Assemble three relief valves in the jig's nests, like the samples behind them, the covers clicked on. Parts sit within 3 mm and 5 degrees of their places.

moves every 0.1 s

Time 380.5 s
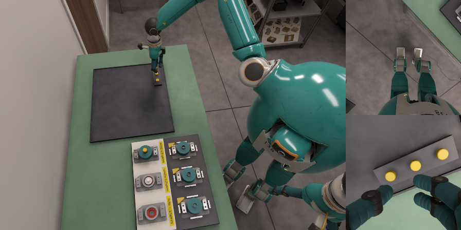C558 R480707449500600499523501597022t500480645i512519647m488519647e541604447 L580653274499600500424499565126t500575645i512426647m488426647e640622236

R491511540501505500500
R493511530501504500500
R496510520500503500500
R498506509
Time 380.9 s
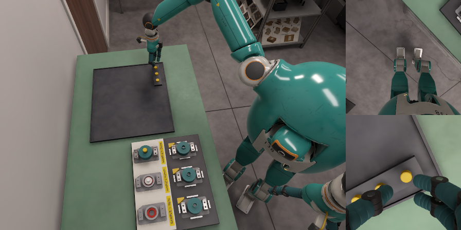C558 R477712463501600499530500595022t500480645i512519647m488519647e536610448 L580653274499600500424499565126t500575645i512426647m488426647e640622236

hold
R500500500
hold
R500501500
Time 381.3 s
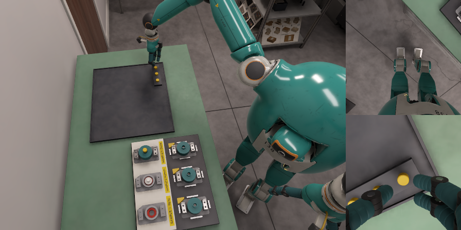C558 R477713464500600500530500595022t500480645i512519647m488519647e536610448 L580653274499600500424499565126t500575645i512426647m488426647e640622236

R501505499501501501500
R502511497
R501517497
R500521499
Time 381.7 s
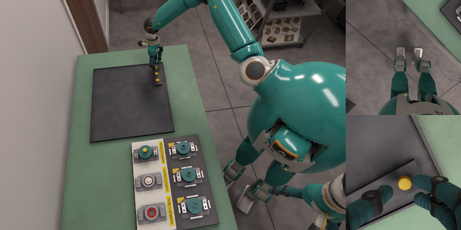C558 R478718463500600501531500595022t500480645i512519647m488519647e534611448 L580653274499600500424499565126t500575645i512426647m488426647e640622236

R499516500
R500508500
hold
hold
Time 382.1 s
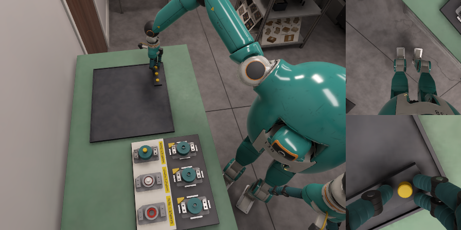C558 R477721463499600501531500595022t500480645i512519646m488519646e532613448 L580653273499600500424499565126t500575645i512426647m488426647e640622236

R500502500i500501500
hold
Rt500504500i500496500m500496500
R500502499
Rt500504500m500495500
Rt500505500i500496500m500501500
Ri500496500
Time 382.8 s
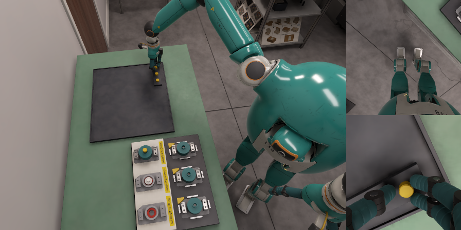C558 R477721463499600500531500595015t500483645i512515646m488515646e532613448 L580653273499600500424499565126t500575645i512426647m488426647e640622236

Rt500504500i500496500
Rt500501500i500499500m500497500
Rt500502499i500499499m500495499
Rt500502499
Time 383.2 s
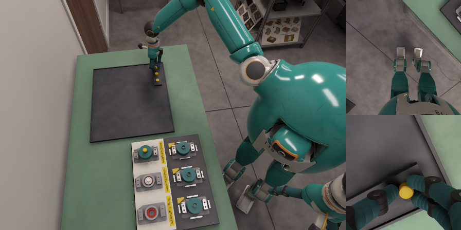C558 R477721463499600500531500595011t500486645i512512646m488515646e532613448 L580653273499600500424499565126t500575645i512426647m488426647e640622236

hold
Ri500499500m500498500
hold
hold
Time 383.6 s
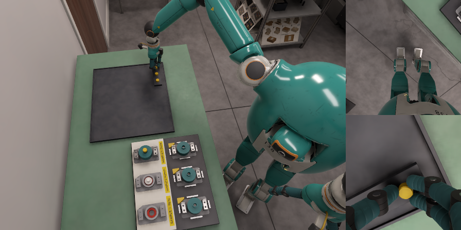C558 R477722463499600500531500595009t500486645i512511646m488514646e532613448 L580653273499600500424499565126t500575645i512426647m488426647e640622236

hold
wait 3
R501501500
R501500500
R500499500
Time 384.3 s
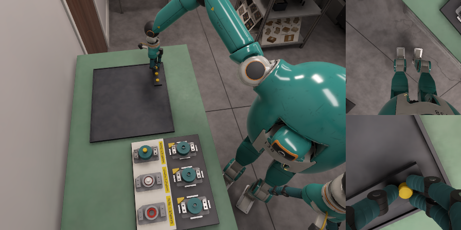C558 R478721463499600501531500595009t500486645i512511646m488514646e532613448 L580653274499600500424499565126t500575645i512426647m488426647e640622236

R500498500
R500496500
R500493500
R500489500e508497503
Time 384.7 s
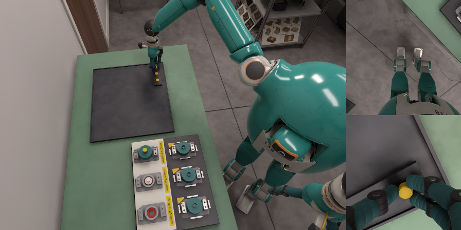C558 R478720463500600501531500595009t500486645i512511646m488514646e533612448 L580653274499600500424499565126t500575645i512426647m488426647e640622236

R500486500
R500485500
R500486500
R500492500m500497499
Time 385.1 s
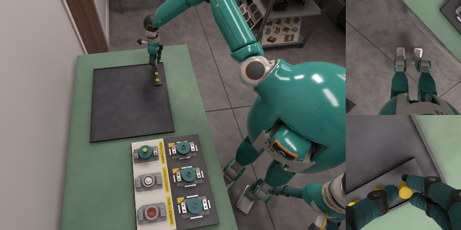C558 R478713463499600501531500595009t500486645i512511646m488514646e536610449 L580653274499600500424499565126t500575645i512426647m488426647e640622236

R500498500
hold
Rm500498499
R501499499
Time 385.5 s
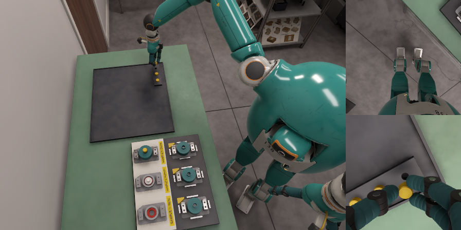C558 R478713463500600500531500595009t500486645i512511646m488514646e536610449 L580653274499600500424499565126t500575645i512426647m488426647e640622236

R503494490
R506489479
R509488466
R511489456499499499500
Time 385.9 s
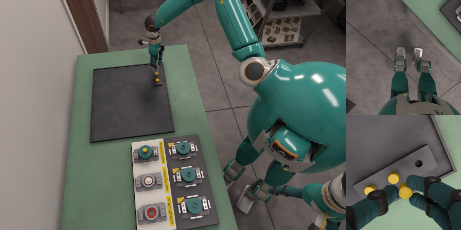C558 R480709454499600500531500595009t500486645i512511646m488514646e540605447 L580653274499600500424499565126t500575645i512426647m488426647e640622236

R512491450
R513493449
R514494448e503490493
R514495448499499499500e500493494
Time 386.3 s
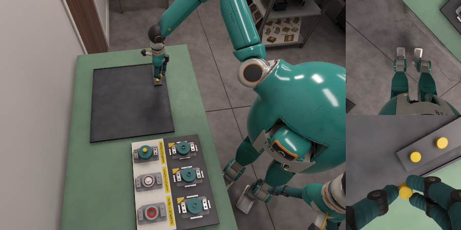C558 R486706431500600500530500595009t500486645i512511646m488514646e542599443 L580653274499600500424500565126t500575645i512426647m488426647e640622236

R513496448e496495493
R513498448
R513498448499500499500
R513498448
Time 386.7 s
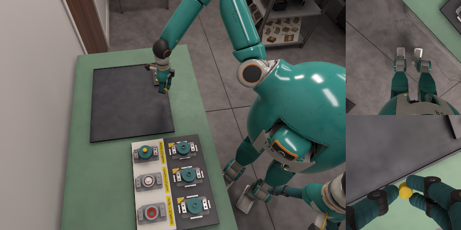C558 R492704408502600498529501596009t500486645i512511646m488514646e539597440 L580653274499600500424500565126t500575645i512426647m488426647e640622236

R513498449499500499500
R513499448499499499500
R513499448
R513499448e471521495
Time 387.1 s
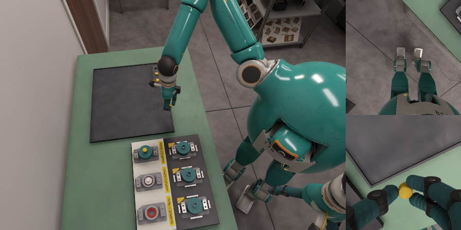C558 R499704385503600498528501596009t500486645i512511646m488514646e530600436 L580653274499600500424500565126t500575645i512426647m488426647e640622236

R513500448498500499500e466529495
R513500448
R513500447
R513501448499500500500
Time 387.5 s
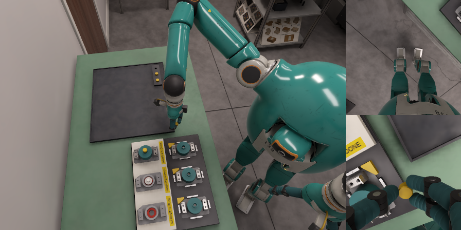C558 R505703361504600496527502596009t500486645i512511646m488514646e512617432 L580653274499600500424499565126t500575645i512426647m488426647e640622236

R512501448
R512502447499500499500e461567458
R513503447499500499500
R514503448499499500500
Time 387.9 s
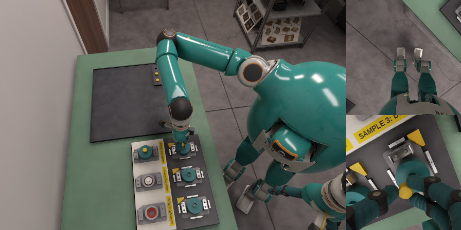C558 R511704338505600495527503596009t500486645i512511646m488514646e495646415 L580653274499600500424500565126t500575645i512426647m488426647e640622236

R514504450
R512504454499500499500
R510505465
R507505477
